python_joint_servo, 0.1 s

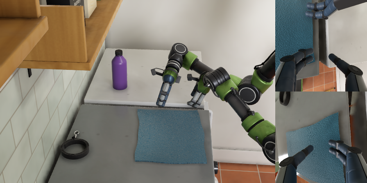R joints 22 23 91 75 -105 94, 619 -243 64, 29 46 -84, 1 -88 -48, 39, tips 0 -29 146, 12 28 147, -12 28 146. L joints -50 21 96 25 -58 126, 484 -293 63, 41 -32 -85, -11 -95 31, 40, tips 0 29 146, 12 -28 147, -12 -28 147. Torso joints 559. Camera 545 1277 970, 10 -87 -49, -99 -11 -1
right.servo_j([0.376, 0.394, 1.581, 1.308, -1.832, 1.638])
right.gripper.move(0.039)
right.move_thumb(0.000, -0.029, 0.146)
right.move_index(0.012, 0.028, 0.147)
right.move_middle(-0.012, 0.028, 0.146)
left.servo_j([-0.867, 0.359, 1.676, 0.442, -1.020, 2.200])
left.gripper.move(0.040)
left.move_thumb(0.000, 0.029, 0.146)
left.move_index(0.012, -0.028, 0.147)
left.move_middle(-0.012, -0.028, 0.147)
torso.move(0.559)

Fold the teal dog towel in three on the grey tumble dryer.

right.servo_j([0.376, 0.390, 1.567, 1.303, -1.827, 1.619])
right.gripper.move(0.040)
right.move_thumb(0.000, -0.030, 0.146)
left.servo_j([-0.865, 0.353, 1.663, 0.449, -1.004, 2.189])
